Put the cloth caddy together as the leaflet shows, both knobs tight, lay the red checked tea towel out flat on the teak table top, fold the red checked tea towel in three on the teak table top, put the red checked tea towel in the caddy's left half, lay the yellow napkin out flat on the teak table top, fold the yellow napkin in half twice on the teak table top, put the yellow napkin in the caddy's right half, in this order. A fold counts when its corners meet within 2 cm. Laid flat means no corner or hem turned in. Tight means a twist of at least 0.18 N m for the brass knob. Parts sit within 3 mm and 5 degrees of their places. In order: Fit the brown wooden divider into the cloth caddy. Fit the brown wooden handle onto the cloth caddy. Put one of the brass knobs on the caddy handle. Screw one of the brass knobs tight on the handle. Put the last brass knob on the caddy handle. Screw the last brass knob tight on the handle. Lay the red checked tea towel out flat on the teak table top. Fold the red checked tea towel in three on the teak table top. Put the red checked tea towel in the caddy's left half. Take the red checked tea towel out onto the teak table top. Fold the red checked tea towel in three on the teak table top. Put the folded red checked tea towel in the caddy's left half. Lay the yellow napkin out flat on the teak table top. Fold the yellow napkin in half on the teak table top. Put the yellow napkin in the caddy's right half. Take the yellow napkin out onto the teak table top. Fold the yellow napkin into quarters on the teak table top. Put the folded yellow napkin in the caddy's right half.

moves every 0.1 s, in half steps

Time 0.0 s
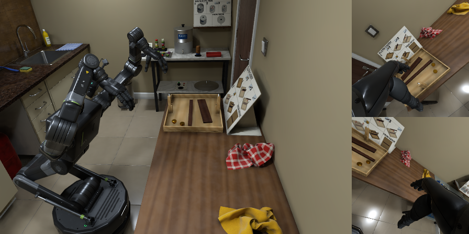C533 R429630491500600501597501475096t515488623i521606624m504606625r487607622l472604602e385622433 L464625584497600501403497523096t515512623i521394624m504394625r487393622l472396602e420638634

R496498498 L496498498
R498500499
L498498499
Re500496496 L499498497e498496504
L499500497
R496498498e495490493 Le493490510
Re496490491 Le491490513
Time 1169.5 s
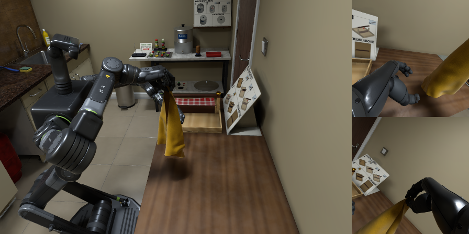C533 R487595457552584516581445523000t516544622i523555625m506554624r490543556l478542551e425595370 L487660496494560420400497506060t515491624i524416625m506416625r490460566l479461559e426643604

hold
hold
hold
hold
hold
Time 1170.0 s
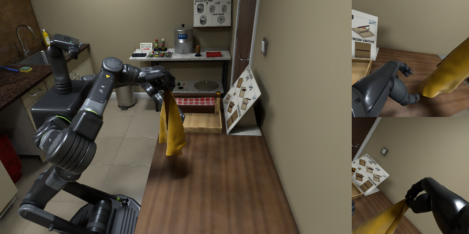C533 R487595457552584516581445523000t516544622i523555625m506554624r490543556l478542551e425595370 L487660496494560420400497506060t515491624i524416625m506416625r490460566l479461559e426643604

hold
hold
hold
hold
hold
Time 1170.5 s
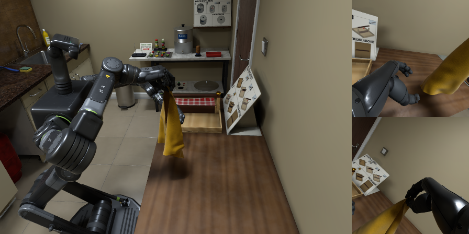C533 R487595457552584516581445523000t516544622i523555625m506554624r490543556l478542551e425595370 L487660496494560420400497506060t515491624i524416625m506416625r490460566l479461559e426643604

hold
hold
hold
hold
hold
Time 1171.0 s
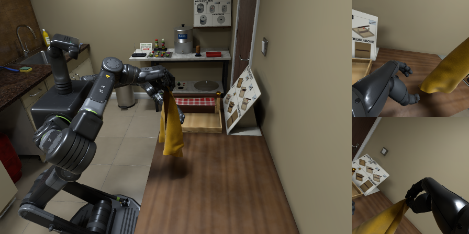C533 R487595457552584516581445523000t516544622i523555625m506554624r490543556l478542551e425595370 L487660496494560420400497506060t515491624i524416625m506416625r490460566l479461559e426643604

hold
hold
hold
hold
hold
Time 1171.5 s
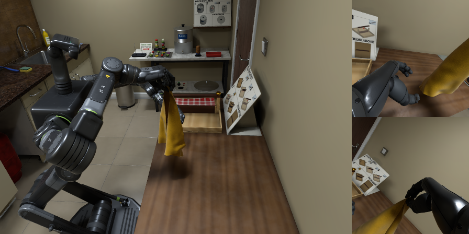C533 R487595457552584516581445523000t516544622i523555625m506554624r490543556l478542551e425595370 L487660496494560420400497506060t515491624i524416625m506416625r490460566l479461559e426643604

hold
hold
hold
hold
hold
hold
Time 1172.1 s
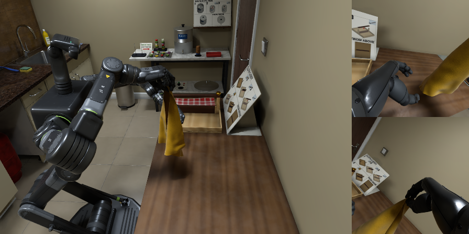C533 R487595457552584516581445523000t516544622i523555625m506554624r490543556l478542551e425595370 L487660496494560420400497506060t515491624i524416625m506416625r490460566l479461559e426643604

hold
hold
hold
hold
hold
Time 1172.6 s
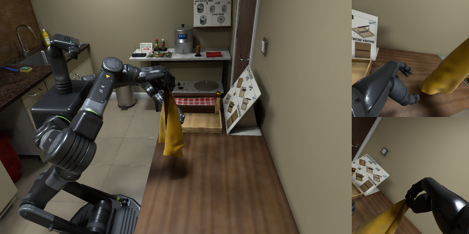C533 R487595457552584516581445523000t516544622i523555625m506554624r490543556l478542551e425595370 L487660496494560420400497506060t515491624i524416625m506416625r490460566l479461559e426643604

hold
hold
hold
hold
hold
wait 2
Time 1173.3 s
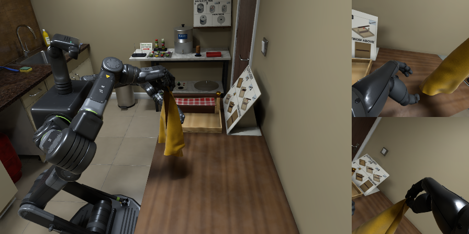C533 R487595457552584516581445523000t516544622i523555625m506554624r490543556l478542551e425595370 L487660496494560420400497506060t515491624i524416625m506416625r490460566l479461559e426643604

hold
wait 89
R496498498500496500500
R497496496500492500500 L498498499497500501500
R498498495502488501500 L496498498494500499500
R497498496501484498500 L496500498491500500500i500501500
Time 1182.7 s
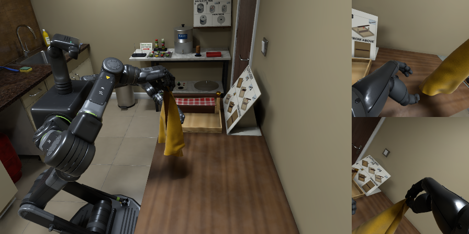C533 R487595456551584519580446526000t516544623i523555625m506554624r490543556l478542551e425597369 L487660496494559419400497506060t515491624i524416625m506416625r490460566l479461559e426643604

R496498495501480498500 L496500500491500500500
R496496495501476498500 L497498501490500502500t500499500
R497496494503476499500 L496500500490502502500
R497498494503476499500 L496500500490500502500t501498500
R498498495503476499500 L497500501489500499500t500499500m500501500
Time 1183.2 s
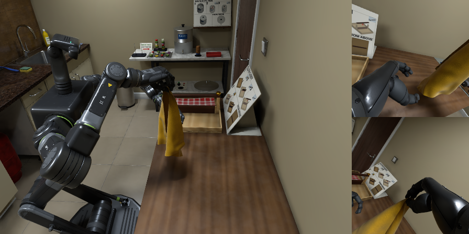C533 R487595456547583529573444540000t516544622i523555625m506554624r490543556l478542551e422603364 L486660495493552415400497506059t515490624i524417625m506416625r490460566l479461559e424645605

R497496496501476498500 L497500501489500499500m500500501
R498498495501476498500 L497502501489500499500i500501500m500501500
R498498495503476499500 L497500501490500502500m500501500
R498498495503476499500 L497502501490500502500
R498496495502476501500 L497500501490500502500t500499500
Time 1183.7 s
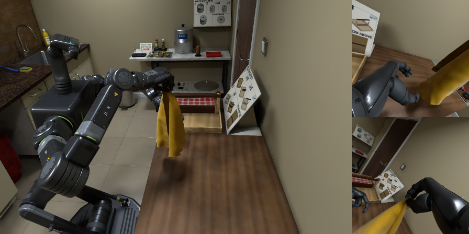C533 R487595455541582540562443554000t515544622i523555624m506554624r490543556l478542551e420608361 L486661495493544411400497507057t515489624i524417625m506417625r490460566l479461559e421648606

R497496496500476500500 L496500500488500501500
R497498496501476498500 L495500502488500501500
R497500496503476499500 L495502502489500499500i500501500m500501500
R497498496503476499500 L496502503491500500500t500499500
R498498495501476498500 L497502501491500500500
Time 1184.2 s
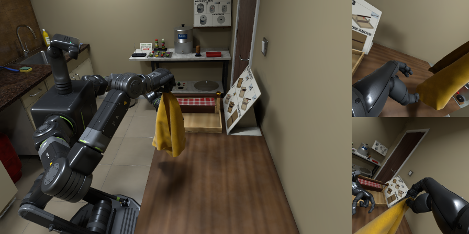C533 R486594454532581548550442565000t515544622i523555624m506554624r490543556l478542551e422613361 L485661495493536407400498507056t515488624i524418625m506418625r490460566l479461559e419650606

R498498495501476498500 L497500501490500502500
R497498496502476501500 L496500500488502501500
R497498496502476501500 L496500500488500501500t500499500
R497498496501476498500 L497500501489500499500i500501500m500501500
R497498496501476498500e517508511 L497500501491500500500
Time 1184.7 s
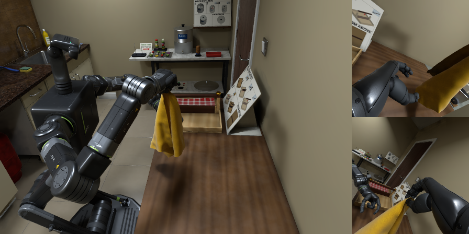C533 R486594454522581555535441573000t515544622i523555624m506554624r490543556l478542551e426617363 L485661495492527404400498507054t515487624i524418625m506418625r490460566l479461559e417653607

R499498497501476498500 L497500501490500502500
R499498497500476500500 L496500500490500502500t500499500
R499498497500476500500 L496500500488500501500
R499498497503476499500 L496500500489500499500
R497498496503476499500 L496502500489500499500i500501500m500501500
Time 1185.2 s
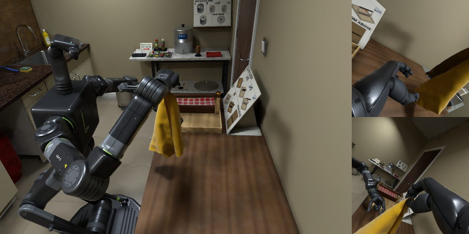C533 R485594453511580559518440578000t515544622i523554624m506554624r490543556l478542551e431619367 L484662495492519402400498508053t515487624i523419625m506419625r490460566l479461559e416656606

R497498496500476500500 L496500500490500502500t500499500
R496496495500476500500 L497500501490502502500t500500501
R496498498501476498500 L497500501488500501500t500499500
R497498496501476498500 L497502501489500499500i500501500
R496496498501476498500 L494502499490500502500
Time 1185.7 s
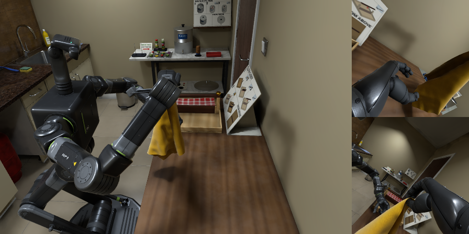C533 R485594452499579561501439579000t515544622i523554624m506554624r490543556l478542551e437620373 L484662495492510401400498508051t515486624i523420625m506420625r490460566l479461559e414659606

R496496498502478501500e521492525 L496500500491500500500
R498496499502480501500 L496500500491500500500m500501500
R498498499501484498500 L497500501494500499500
R498500499501490498500 L497502501496500500500
R497498501500494500500 L497500501497500501500
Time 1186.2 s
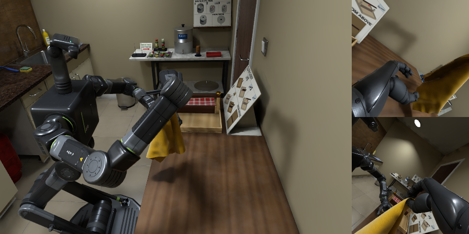C533 R484594452490579561489438578000t515544622i523554624m506554624r490543556l478542551e441620378 L484663495492503400400498508050t515485624i523420625m506421625r490460566l479461559e413660605

hold
hold
hold
L498496499
hold
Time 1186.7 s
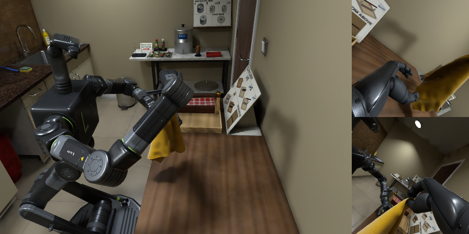C533 R484594452489579561488438578000t515544622i523554624m506554624r490543556l478542551e441619378 L483663495492503400400498508050t515485624i523420625m506421625r490460566l479461559e413661605

hold
hold
hold
hold
hold
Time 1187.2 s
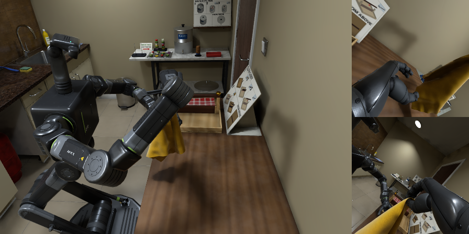C533 R484594452489579561488438578000t515544622i523554624m506554624r490543556l478542551e441619378 L484663495492503400400498508050t515485624i523420625m506421625r490460566l479461559e413661605

hold
hold
hold
hold
hold
hold
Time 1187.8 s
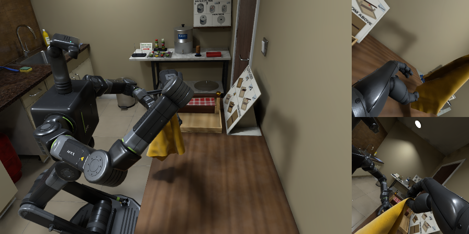C533 R484594452489579561488438578000t515544622i523554624m506554624r490543556l478542551e441619378 L484663495492503400400498508050t515485624i523420625m506421625r490460566l479461559e413661605

hold
hold
hold
hold
hold
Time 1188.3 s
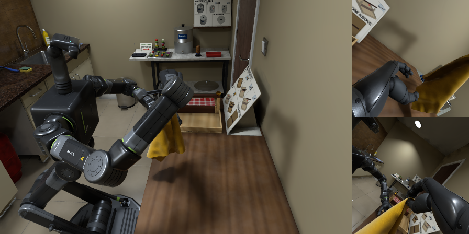C533 R484594452489579561488438578000t515544622i523554624m506554624r490543556l478542551e441619378 L484663495492503400400498508050t515485624i523420625m506421625r490460566l479461559e413661605

hold
hold
hold
hold
hold
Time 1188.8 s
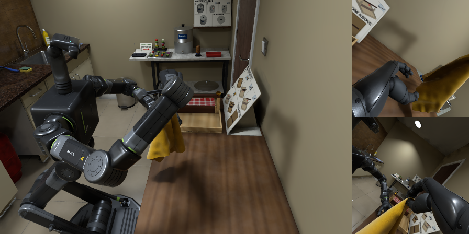C533 R484594452489579561488438578000t515544622i523554624m506554624r490543556l478542551e441619378 L484663495492503400400498508050t515485624i523420625m506421625r490460566l479461559e413661605

hold
hold
hold
hold
hold
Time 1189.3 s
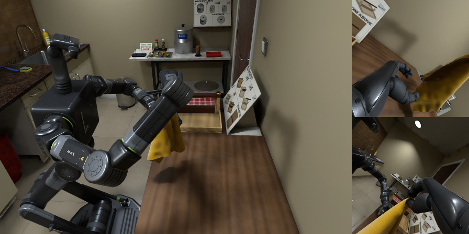C533 R484594452489579561488438578000t515544622i523554624m506554624r490543556l478542551e441619378 L484663495492503400400498508050t515485624i523420625m506421625r490460566l479461559e413661605

hold
hold
hold
hold
hold
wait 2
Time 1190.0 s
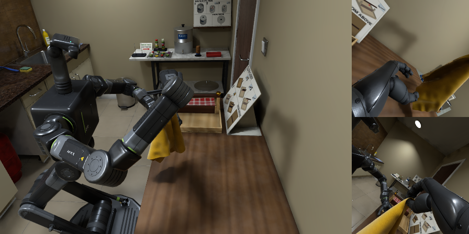C533 R484594452489579561488438578000t515544622i523554624m506554624r490543556l478542551e441619378 L484663495492503400400498508050t515485624i523420625m506421625r490460566l479461559e413661605

hold
hold
hold
hold
hold
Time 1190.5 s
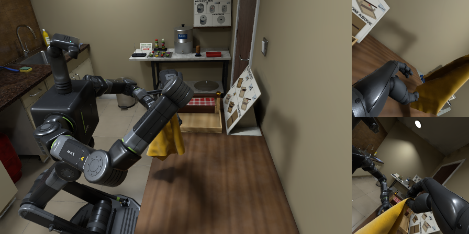C533 R484594452489579561488438578000t515544622i523554624m506554624r490543556l478542551e441619378 L484663495492503400400498508050t515485624i523420625m506421625r490460566l479461559e413661605

hold
hold
hold
hold
hold
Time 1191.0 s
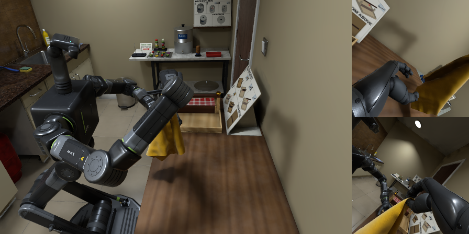C533 R484594452489579561488438578000t515544622i523554624m506554624r490543556l478542551e441619378 L484663495492503400400498508050t515485624i523420625m506421625r490460566l479461559e413661605

hold
hold
hold
hold
hold
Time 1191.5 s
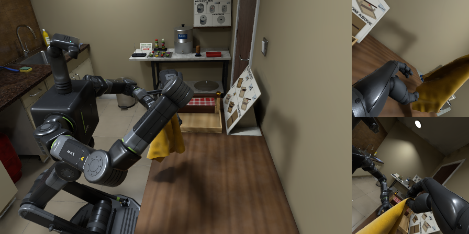C533 R484594452489579561488438578000t515544622i523554624m506554624r490543556l478542551e441619378 L484663495492503400400498508050t515485624i523420625m506421625r490460566l479461559e413661605

hold
hold
hold
hold
hold
hold
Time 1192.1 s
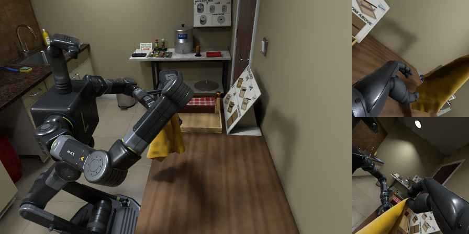C533 R484594452489579561488438578000t515544622i523554624m506554624r490543556l478542551e441619378 L484663495492503400400498508050t515485624i523420625m506421625r490460566l479461559e413661605

hold
hold
hold
hold
hold
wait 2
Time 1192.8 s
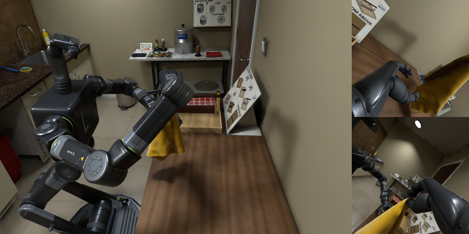C533 R484594452489579561488438578000t515544622i523554624m506554624r490543556l478542551e441619378 L484663495492503400400498508050t515485624i523420625m506421625r490460566l479461559e413661605

hold
hold
hold
hold
hold
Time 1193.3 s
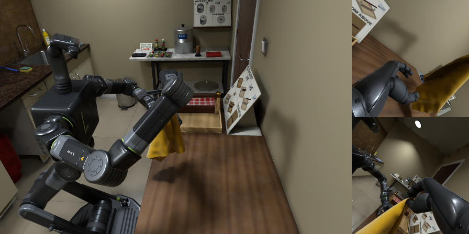C533 R484594452489579561488438578000t515544622i523554624m506554624r490543556l478542551e441619378 L484663495492503400400498508050t515485624i523420625m506421625r490460566l479461559e413661605

hold
hold
hold
hold
hold
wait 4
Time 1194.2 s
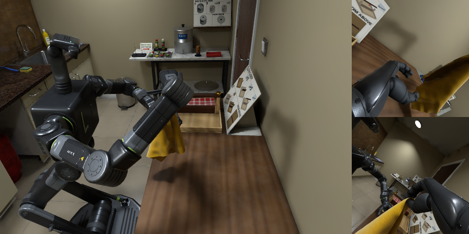C533 R484594452489579561488438578000t515544622i523554624m506554624r490543556l478542551e441619378 L484663495492503400400498508050t515485624i523420625m506421625r490460566l479461559e413661605

hold
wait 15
L497496492499496497500
L497494485499492497500
L495492479497486496500t500495500i500502500m500502500r500500499l500500499
L498488478497478496500t500498500r500500501l500500501
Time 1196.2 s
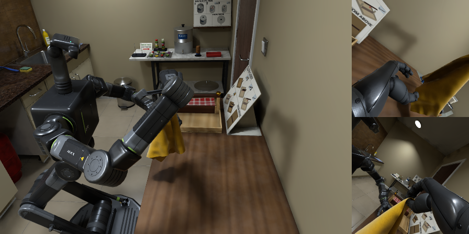C533 R484594452489579561488438578000t515544622i523554624m506554624r490543556l478542551e441619378 L483662493496502400400500504049t515485624i523421625m506421625r490460566l479461559e410672600

L500488475497474496500t500497500i500502500r500500499l500499500
L500488473496470495500t500500501i500502500m500502500r500500501l500500501
L499486468497470494500t500497500r500500499l500500499
R498498499 L499486468496468495500t500499500i500502500m500502500r500500501l500501500e459590370
L497484467496470495500
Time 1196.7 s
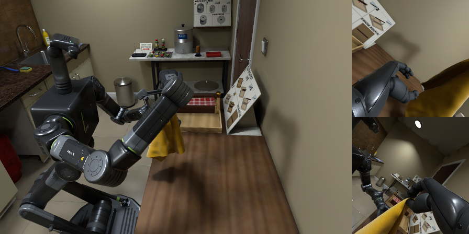C533 R484594452489579561488438578000t515544622i523554624m506554624r490543556l478542551e441619378 L485659486520500402402503480042t515481624i523424625m506424625r490460566l479461559e399699573

L496486469496470495500i500502500m500501500
L497484471497472494500
L498486474497474494500i501500500e464526396
L498488478497480496500t500499500i500501500m500501500r500500499
L498492486499486497500e486508450
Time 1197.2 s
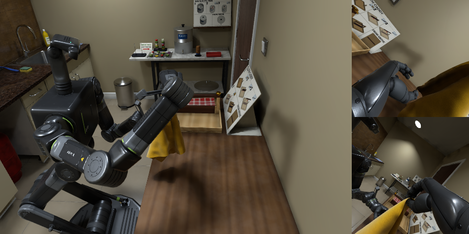C533 R484594452489579561488438578000t515544622i523554624m506554624r490543556l478542551e441620378 L485656479542496409410506458041t515481624i524425625m506425625r490460566l479461560e390708546

L499494493
hold
hold
hold
hold
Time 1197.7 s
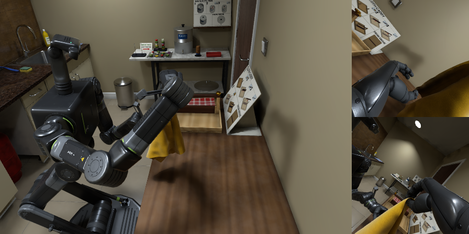C533 R484594452489579561488438578000t515544622i523554624m506554624r490543556l478542551e441620378 L485655478545495411411507455040t515481624i523426625m506426625r490460566l479461560e389709543

hold
hold
L498498504
L497498505
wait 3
L501500498497498501500e500500496
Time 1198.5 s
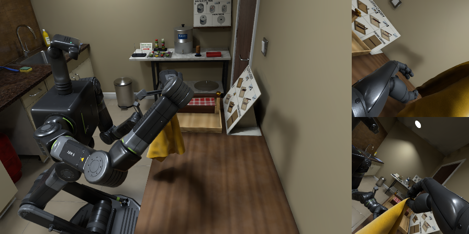C533 R484594452489579561488438578000t515544622i523554624m506554624r490543556l478542551e441620378 L485655479544495411411507455040t515481624i523426625m506426625r490460566l479461560e389709543

L504502493497496501500t500498500i500501500m500502500
L506504488499494502500t500496500i500502500l500499500e499500479
L508506484499492502500t500498500e499500472
L510508480498490504500t500498500m500501500e498500465
L511506479496490503500t500493498i500504499m500504499r500500498l501500498
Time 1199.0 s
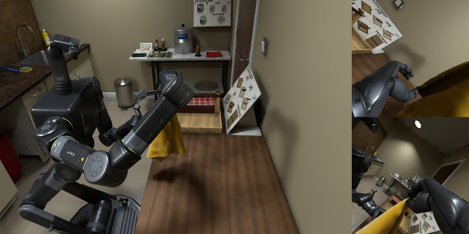C533 R484594452489579561488438578000t515544622i523554624m506554624r490543556l478542551e441620378 L488657475550495413413505450035t515478624i523428625m506428625r490460566l478461559e389709537

L511502479499492502500t500499500i500501500m500501500r500500501l501500500e502498461
L509498478499494502500t500496500i500502500m500502500r500500499l500500499e510496472
L511498479t500501500i500499500m500500501r500500501l500500501e518496482
L513496480t500502500e520494488
L514496478e523494491
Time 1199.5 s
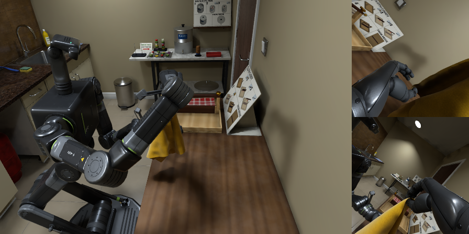C533 R484594452489579561488438578000t515544622i523554624m506554624r490543556l478542551e441620378 L491658469553495416416503446030t515475624i523430625m506430625r490460566l479461559e391708531

L514496478e524494492
L513498480e523496494
L511498483e522496496
R496496503 L509496487e522496500
L506496492e519496503
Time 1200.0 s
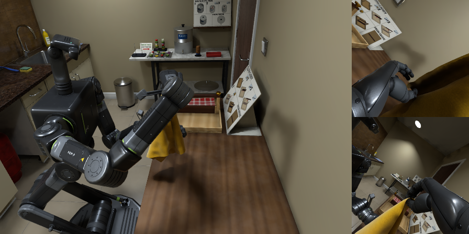C533 R484594452489579561488438578000t515544622i523554624m506554624r490543556l478542551e441620378 L495657464553495416416503446032t515477624i523429625m506430626r490460566l479461559e397707530

hold
hold
L497498501
hold
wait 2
Lt500496501i500503501m500505500e506498505
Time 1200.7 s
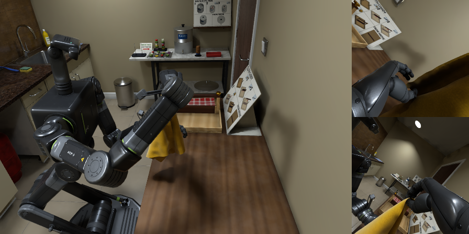C533 R484594452489579561488438578000t515544622i523554624m506554624r490543556l478542551e441620378 L495657463553495416416503446032t515477624i523429625m506430626r490460566l479461559e398706530

L497498501t500494501i500506501m500506500e511498510
L498498499t500490500i500511500e513498514
L498498499t500494500i500506500m500506500e511498513
L496498498t500495500i500506500m500506500e512496511
Lt500496500i500505500m500506500e512498511
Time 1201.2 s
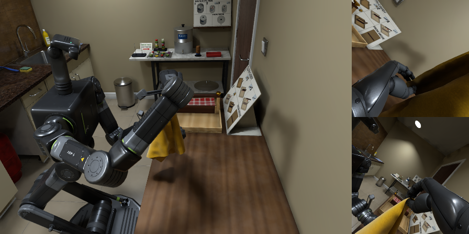C533 R484594452489579561488438578000t515544622i523554624m506554624r490543556l478542551e441620378 L495657463553495416416503446013t515467625i524439626m506440626r490460566l479461559e401706533

L497498501t500495500i500506500m500506500
Lt500495500i500506500m500506500
Lt500495500i500506500m500506500
Lt499495500i500506500m500505500
Lt499494500i500507499m500506500
